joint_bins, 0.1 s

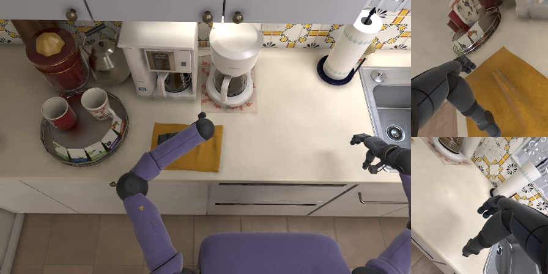R joints 72 56 -22 114 69 -104 27, 519 -342 140, 0 0 -100, 99 17 0, 75, tips 17 -5 106, 26 85 107, 7 85 107. L joints 113 34 -101 87 76 -115 137, 586 294 39, 0 1 -100, 0 -100 -1, 83, tips 17 29 92, 26 -110 94, 7 -110 94. Torso joints 237. Camera 122 198 1114, 42 -1 -91, 1 -100 1

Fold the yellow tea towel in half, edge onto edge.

128 128 128 128 128 128 128 232 128 128 128 128 128 128 128 128 128 131 129 125 130 128 132 123 255 128 127 129 128 130 130 128 130 130 128
